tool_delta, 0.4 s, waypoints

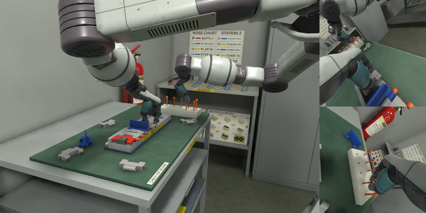R 155 319 1372, 41 90 14, -31 0 95, 0, tips 22 42 153, 24 71 155, 9 54 93. L -33 355 1055, 0 100 0, -70 0 -71, 11, tips 21 -36 153, 23 -80 155, 9 -56 79. Base. Camera 424, 0 25 97, 100 -2 0

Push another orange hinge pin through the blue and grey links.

R494500487500500500501t501509497i501491496m500500493 L501498494473499501502t500500500i500499500m500501501 B500500500
